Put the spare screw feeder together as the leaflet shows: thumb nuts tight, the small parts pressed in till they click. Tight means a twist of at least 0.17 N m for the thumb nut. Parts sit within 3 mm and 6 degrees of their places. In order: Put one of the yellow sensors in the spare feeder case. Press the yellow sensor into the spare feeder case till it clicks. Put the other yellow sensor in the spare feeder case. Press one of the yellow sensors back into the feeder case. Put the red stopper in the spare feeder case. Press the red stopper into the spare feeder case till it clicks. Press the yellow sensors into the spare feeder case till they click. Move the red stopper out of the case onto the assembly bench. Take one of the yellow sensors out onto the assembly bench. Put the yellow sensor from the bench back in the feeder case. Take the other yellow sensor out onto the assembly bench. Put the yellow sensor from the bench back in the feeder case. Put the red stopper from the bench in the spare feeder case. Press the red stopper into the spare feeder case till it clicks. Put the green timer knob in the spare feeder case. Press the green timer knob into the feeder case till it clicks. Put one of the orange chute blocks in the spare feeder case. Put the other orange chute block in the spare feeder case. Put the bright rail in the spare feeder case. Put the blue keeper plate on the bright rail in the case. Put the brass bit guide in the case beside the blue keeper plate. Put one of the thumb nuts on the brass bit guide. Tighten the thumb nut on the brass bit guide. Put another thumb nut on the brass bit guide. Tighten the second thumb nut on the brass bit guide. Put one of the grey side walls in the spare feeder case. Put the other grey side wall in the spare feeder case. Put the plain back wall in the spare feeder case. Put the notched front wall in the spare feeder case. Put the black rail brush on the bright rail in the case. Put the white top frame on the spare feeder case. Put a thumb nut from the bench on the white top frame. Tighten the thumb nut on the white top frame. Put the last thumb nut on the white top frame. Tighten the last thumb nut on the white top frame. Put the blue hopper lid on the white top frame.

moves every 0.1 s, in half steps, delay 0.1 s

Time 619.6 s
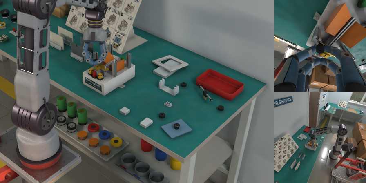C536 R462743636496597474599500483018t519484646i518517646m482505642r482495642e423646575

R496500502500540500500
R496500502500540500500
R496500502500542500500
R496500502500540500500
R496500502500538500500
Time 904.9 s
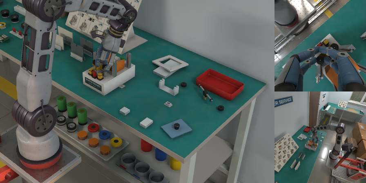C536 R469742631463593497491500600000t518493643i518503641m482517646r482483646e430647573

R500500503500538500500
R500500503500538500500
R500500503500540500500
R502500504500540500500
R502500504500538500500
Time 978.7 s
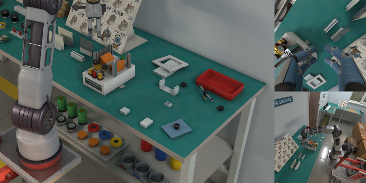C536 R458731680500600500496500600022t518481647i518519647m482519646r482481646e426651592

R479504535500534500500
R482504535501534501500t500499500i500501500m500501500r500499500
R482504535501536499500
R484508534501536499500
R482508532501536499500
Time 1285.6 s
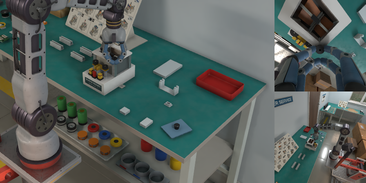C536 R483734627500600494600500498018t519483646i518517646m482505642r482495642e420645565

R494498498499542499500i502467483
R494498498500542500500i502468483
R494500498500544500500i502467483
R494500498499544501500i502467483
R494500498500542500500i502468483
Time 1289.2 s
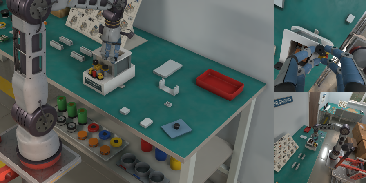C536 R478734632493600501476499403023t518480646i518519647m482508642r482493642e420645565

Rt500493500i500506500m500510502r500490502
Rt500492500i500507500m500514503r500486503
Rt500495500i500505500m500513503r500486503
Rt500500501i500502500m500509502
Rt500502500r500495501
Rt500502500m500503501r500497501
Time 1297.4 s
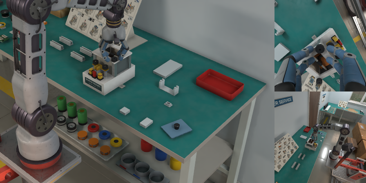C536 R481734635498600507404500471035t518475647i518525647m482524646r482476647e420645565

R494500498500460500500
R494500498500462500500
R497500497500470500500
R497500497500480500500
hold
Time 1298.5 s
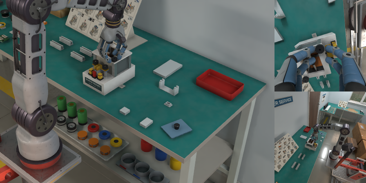C536 R480734634496600506417500445022t518481647i518519647m482519647r482481647e420645565

Rt500506498i500491497m500492497r500508497
Rt500515493i500479490m500481491r500519491
Rt500523488i500467482m500471484r500529484
Rt500523488i500467481r500524486
R500500500500502500500t500526488i500465481m500479488r500521488
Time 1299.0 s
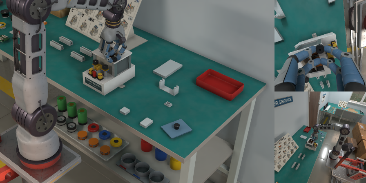C536 R480734634496600506417500445018t518483646i518517646m482505641r482495641e420645565

R500500500500510500500t500525488
R501498501500520500500
R503498503500530500500
R503498503500538500500
R506498502500542500500
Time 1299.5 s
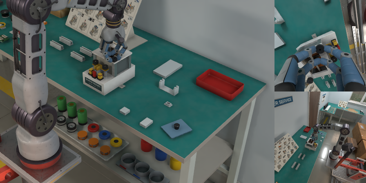C536 R481734635497600507408500461018t518483646i518517646m482505641r482495641e420645565

R506498502500542500500
R506498502500542500500
R504498501500542500500
R506498500500542500500
R506498500500542500500
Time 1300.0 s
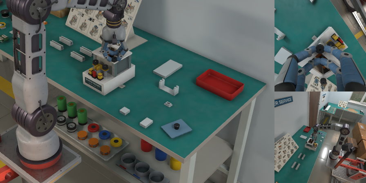C536 R482734635500600507400500497018t518483646i518517646m482505641r482495641e420645565

R506498500500542500500
R506498500500540500500
R506498500499540501500
R506498500499542501500
R504498498500542500500
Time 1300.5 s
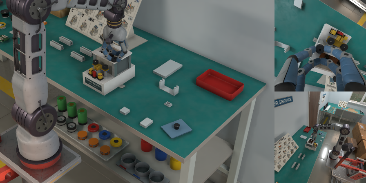C536 R484734635501600507405499532018t518483646i518517646m482505641r482495641e420645565

R504498498500542500500
R504498498500540500500
R504498498500542500500
R504498498500542500500
R505498497500542500500
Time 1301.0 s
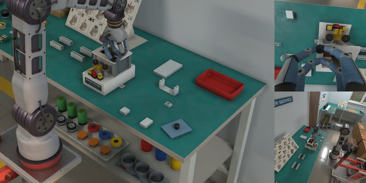C536 R485734634504600506423499563018t518483646i518516646m482505641r482495641e420645565

R505498497500540500500
R504498496500540500500
R504498496499542501500
R505498494499542501500
R502498494500542500500
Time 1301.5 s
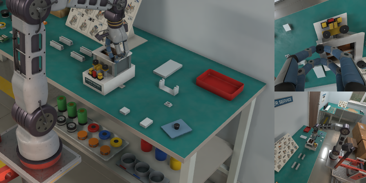C536 R486734633505600504450499586018t518483646i518517646m482505641r482495641e420645565

R502498494500542500500
R502498494500540500500
R502498494500540500500
R500496494500542500500
R500498494500542500500
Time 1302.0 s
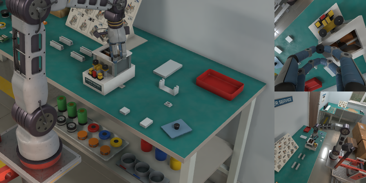C536 R487734631507600502483499599018t518483646i518517646m482505641r482495641e420645565

R501498496499542501500
R500498494499540501500
R501498493500540500500
R501498493500542500500
R500498494500542500500
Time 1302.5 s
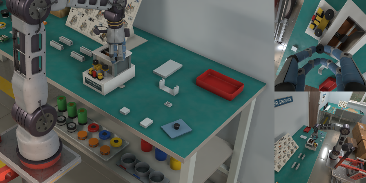C536 R487734630507600499519499598018t518483646i518517646m482505641r482495641e420645565

R500498494500542500500
R498498493500540500500
R498498493500540500500
R498498496500540500500
R497498495500542500500
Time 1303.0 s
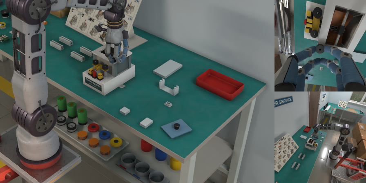C536 R486734629507600497552499586018t519483646i518517646m482505641r482495641e420645565

R497498495499542501500
R497498495500542500500
R497498495500542500500
R497498495500540500500
R496498496500540500500
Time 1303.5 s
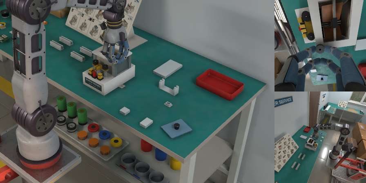C536 R485734627505600495579500562018t519483646i518517646m482505641r482495641e420645565

R496498496500542500500
R494498498500542500500
R494498498501542501500
R494498498501540501500
R496498496500536500500
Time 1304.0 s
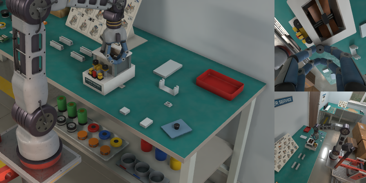C536 R484734627502600494595500530018t518483646i518517646m482505641r482495641e420645565

R497498497500526500500
R499498499500516500500
hold
hold
hold
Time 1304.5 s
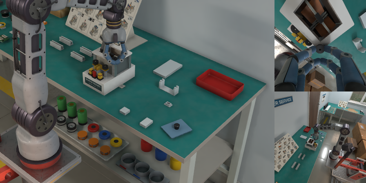C536 R483734626502600493599499517018t519483646i518517646m482505641r482495641e420645565

R500498500500506500500
R499498499500516500500
R496498499500526500500
R496498499500534500500
R496498499500540500500
R496498499501542501500
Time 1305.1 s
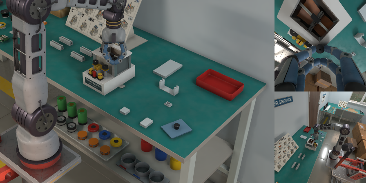C536 R482734626500600493600499498018t519483646i518517646m482505641r482495641e420645565

R496498499501542501500
R496498499500542500500
R496498502500542500500
R496496502500540500500
R497498500500534500500
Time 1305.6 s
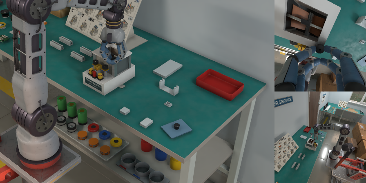C536 R481734627497600493593500463018t518483646i518516646m482505641r482495641e420645565

R497498500501524499500
hold
R501498499500504500500
R501498499
hold
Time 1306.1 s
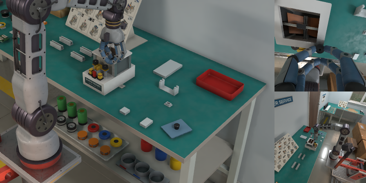C536 R481734627496600494586500450018t518483646i518516646m482505641r482495641e420645565

hold
R500498500500506500500t500531483i500459474m500472482r500528482
R500498500500512500500t500533482i500457472m500471480r500530480
R497498500500522500500t500533481i500457471m500470480r500530479
R496498502501530499500
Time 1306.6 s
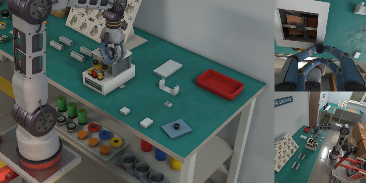C536 R480734627496600494582500443017t518483646i518516646m482505641r482495641e420645565

R496498502501534499500
R496498502500534500500
R497498503500528500500
R499498501500520500500
R500498500500510500500
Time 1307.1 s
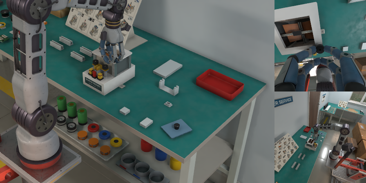C536 R479734628495600495566500424017t518483646i518516646m482505642r482495641e420645565

hold
hold
R499498499500506500500
R499498501500514500500
R497498503500524500500
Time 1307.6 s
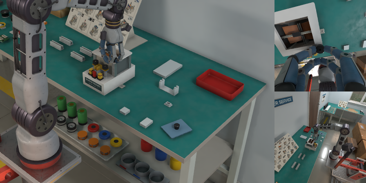C536 R479734628494600495561500421017t518483646i518516646m482505642r482495641e420645565

R497498503500532500500
R497498503501536499500
R497498503500534500500
R497498503500528500500
R500498503500520500500
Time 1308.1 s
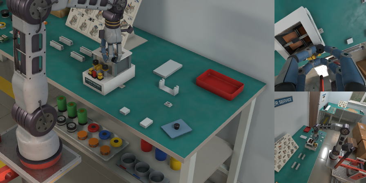C536 R479734629493600497539500408017t518483646i518516646m482505642r482495641e420645565

hold
hold
R500498500500502500500
hold
hold
R500498500500506500500
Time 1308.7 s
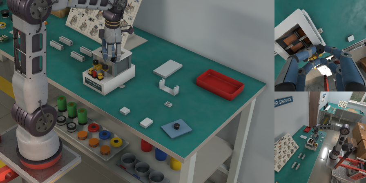C536 R479734629493600497534500406017t517483646i518516646m482505642r482495641e421645565

R500498500500514500500i499456471m500470479
R499498501500524500500i499456471
R497498503500532497500i499456471
R497498503500536497500i499457471
R499498504500536500500i498457471
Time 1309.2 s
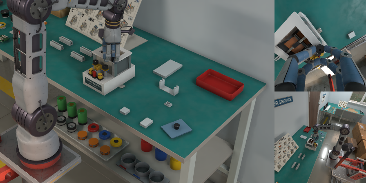C536 R478734630493600498518500402017t517483646i518516646m482505642r482495641e420645565

R500498503500528500500i498457471
R500498503500520500500i498456471
R499498501500512500500i498456471
Ri498456471
Ri498456471
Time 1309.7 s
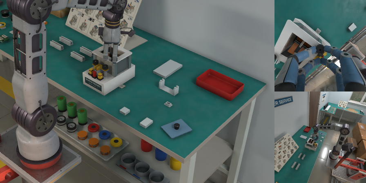C536 R478734631493600500500500400017t517483646i518516646m482505642r482495641e420645565

Ri498456471
Ri498456471
R500498500500504500500t502532482i498456471
R500498500500510500500i498456471
R500498503500518500500i498456471
R500498503500528500500i498456471
R502498504500534500500i498456471
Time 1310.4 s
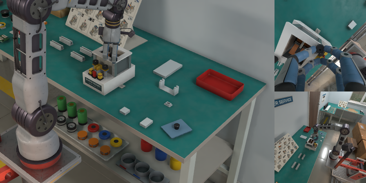C536 R478734631492600500490500401017t518483646i518516646m482505642r482495641e421645565

R500498506501538499500i497456471
R500498506499534499500i497456471
R500498503499526499500i497456471
R500498503500516500500i497456471
Ri497456471
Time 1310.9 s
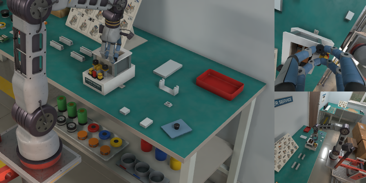C536 R478734632493600502467499406017t518483646i518516646m482505642r482495641e420645565

Ri497456471
Ri497456471
Ri497456471
Ri497456471
R501498501500508500500i497456471
R501498501500514500500i497456471
R501498501500522500500i497456471
R503498503500528500500i497456471
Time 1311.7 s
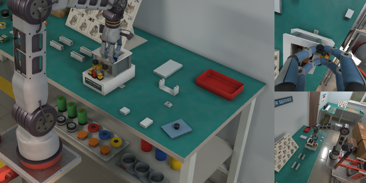C536 R479734632493600503462500408018t518483646i518516646m482505642r482495641e420645565

R503498503499528499500i497456471
R501498501499520499500i497456471
R497498503500512500500t500532482i497456471
Ri497457471
Ri497456471
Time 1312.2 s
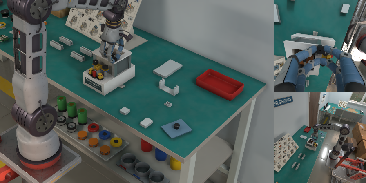C536 R479734633494600503447500415016t519484646i518516646m482505642r482495641e421645565

Ri497456471
Ri497456471
Rt500517493i498475489m500484491r500516491
Rt500501500i500499500m500499500r500501500
Rt500499500i500501500m500501500r500499500
hold
Rt500500499i500499499m500500499r500500499
Rt500500499i500499499
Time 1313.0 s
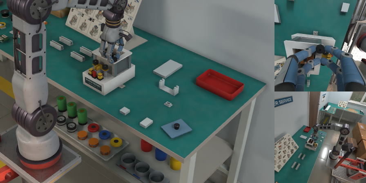C536 R479734633494600503447500416023t519481646i518519647m482507642r482493642e420645565

Rt500496499i500503499m500504500r500496500
Rt500492500i500507500m500513503r500487503
Ri500507500m500514504r500486504
Rt499497500i500504500m500512503r500488503
Rt499501501i500501500m500507502r500493502
Rm500504501r500496501
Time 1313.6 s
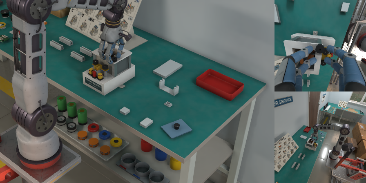C536 R479734633494600503447499416036t519474646i518526646m482521646r482479646e420645565

Ri500499500m500503501r500497501
hold
hold
R500500500500494500500
R499500499500488500500
R498500496500476500500
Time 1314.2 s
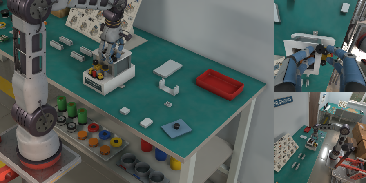C536 R479734633494600503450499414034t518475647i518525646m482525647r482475647e420645565

R497500495500468500500
R497500495500462500500
R497500495500460500500
R500500494500458500500
R500500494500458500500
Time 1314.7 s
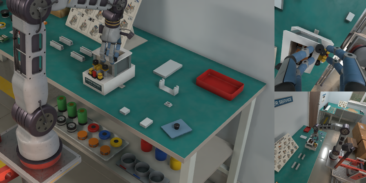C536 R478734631493600501479500402034t518475647i518525646m482525647r482475647e420645565

R500500494500458500500
R498500493500458500500
R501502493500458500500
R502502494500460500500
R502502494500460500500
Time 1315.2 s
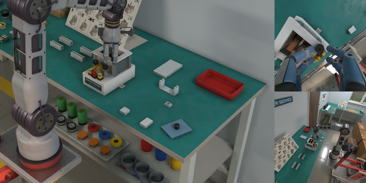C536 R478734630493600498516500401034t518475647i518525646m482525647r482475647e420645565

R501500496500460500500
R501500496500460500500
R501500496500462500500
R501500496500470500500
R503500497500480500500
